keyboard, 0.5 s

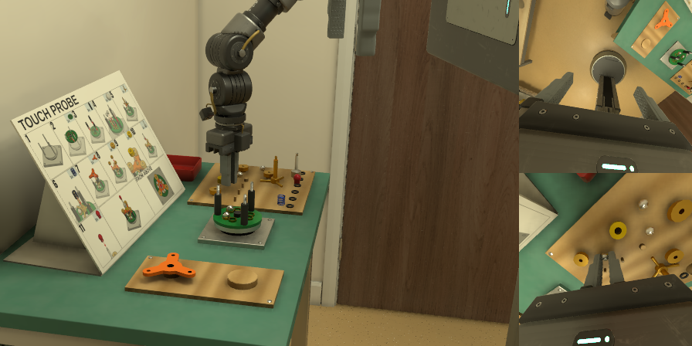R -52 567 1509, 0 100 0, 57 0 82, 13. L 114 140 876, 0 100 0, -18 0 98, 110. Camera 592, 1 34 94, 100 -3 0

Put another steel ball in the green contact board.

R> d20 r54 s82 e2 x3
